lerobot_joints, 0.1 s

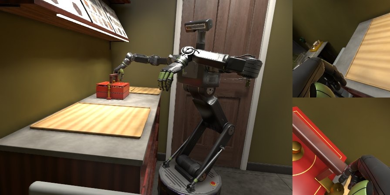R joints 60 86 -55 103 64 -68 45, 464 -507 989, 0 0 -100, 90 -43 0, 20, tips 15 22 124, 16 71 125, 6 43 74, -10 40 66, -22 39 59. L joints 87 67 -76 123 50 -82 69, 503 293 1048, 20 5 -98, -95 -23 -21, 24, tips 15 -27 124, 21 -66 125, 4 -67 126, -12 -66 122, -27 -69 109. Torso joints 408. Base. Camera 1006 1049 1196, -46 -86 -22, -89 46 4
{"right_j1.pos": 60.1, "right_j2.pos": 86.5, "right_j3.pos": -55.0, "right_j4.pos": 102.8, "right_j5.pos": 64.1, "right_j6.pos": -68.1, "right_j7.pos": 45.2, "right_grip.pos": 21, "right_thumb_x.pos": 15.3, "right_thumb_y.pos": 22.0, "right_thumb_z.pos": 123.9, "right_index_x.pos": 15.5, "right_index_y.pos": 71.0, "right_index_z.pos": 125.1, "right_middle_x.pos": 6.1, "right_middle_y.pos": 43.4, "right_middle_z.pos": 74.0, "right_ring_x.pos": -9.6, "right_ring_y.pos": 40.2, "right_ring_z.pos": 66.1, "right_little_x.pos": -21.6, "right_little_y.pos": 38.7, "right_little_z.pos": 59.5, "left_j1.pos": 87.3, "left_j2.pos": 67.0, "left_j3.pos": -76.1, "left_j4.pos": 122.8, "left_j5.pos": 49.6, "left_j6.pos": -81.7, "left_j7.pos": 68.7, "left_grip.pos": 25, "left_thumb_x.pos": 15.0, "left_thumb_y.pos": -27.0, "left_thumb_z.pos": 124.2, "left_index_x.pos": 21.0, "left_index_y.pos": -66.3, "left_index_z.pos": 125.3, "left_middle_x.pos": 3.6, "left_middle_y.pos": -66.5, "left_middle_z.pos": 125.6, "left_ring_x.pos": -12.2, "left_ring_y.pos": -66.3, "left_ring_z.pos": 121.6, "left_little_x.pos": -27.3, "left_little_y.pos": -68.7, "left_little_z.pos": 109.1, "t1.pos": 407.9, "forward.pos": 0.0, "left.pos": 0.0, "turn_left.pos": 0.0}

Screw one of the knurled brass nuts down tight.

{"right_j1.pos": 60.1, "right_j2.pos": 86.5, "right_j3.pos": -55.0, "right_j4.pos": 102.8, "right_j5.pos": 64.1, "right_j6.pos": -68.1, "right_j7.pos": 45.2, "right_grip.pos": 18, "right_thumb_x.pos": 15.3, "right_thumb_y.pos": 26.0, "right_thumb_z.pos": 123.9, "right_index_x.pos": 15.5, "right_index_y.pos": 67.0, "right_index_z.pos": 125.1, "right_middle_x.pos": 5.8, "right_middle_y.pos": 43.6, "right_middle_z.pos": 74.3, "right_ring_x.pos": -9.6, "right_ring_y.pos": 40.2, "right_ring_z.pos": 66.2, "right_little_x.pos": -21.5, "right_little_y.pos": 38.6, "right_little_z.pos": 59.5, "left_j1.pos": 87.3, "left_j2.pos": 67.0, "left_j3.pos": -76.1, "left_j4.pos": 122.8, "left_j5.pos": 49.6, "left_j6.pos": -81.7, "left_j7.pos": 68.7, "left_grip.pos": 26, "left_thumb_x.pos": 15.0, "left_thumb_y.pos": -26.7, "left_thumb_z.pos": 124.4, "left_index_x.pos": 21.0, "left_index_y.pos": -66.1, "left_index_z.pos": 125.3, "left_middle_x.pos": 3.6, "left_middle_y.pos": -66.5, "left_middle_z.pos": 125.6, "left_ring_x.pos": -12.2, "left_ring_y.pos": -66.5, "left_ring_z.pos": 121.7, "left_little_x.pos": -27.4, "left_little_y.pos": -68.8, "left_little_z.pos": 109.2, "t1.pos": 407.9, "forward.pos": 0.0, "left.pos": 0.0, "turn_left.pos": 0.0}
